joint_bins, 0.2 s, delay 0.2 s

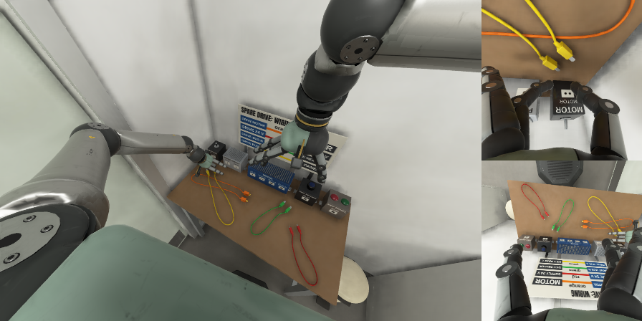R joints 123 15 -92 111 -84 32 97, 411 -6 483, 0 0 -100, 0 100 0, 126, tips 0 -76 145, 23 103 129, 0 74 147, -23 103 129. L joints 72 53 -111 79 -29 -19 17, 630 417 71, 46 7 -89, 4 99 10, 27, tips 0 24 145, 23 -98 133, 0 -21 147, -23 -98 133. Torso joints 911. Base. Camera 129 29 814, 61 23 -76, 35 -94 0

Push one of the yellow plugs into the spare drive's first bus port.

128 128 128 128 128 128 128 255 128 128 128 128 128 128 128 128 128 128 128 128 124 124 128 121 132 130 127 57 128 128 128 128 128 128 128 128 128 128 128 128 128 128 128 128
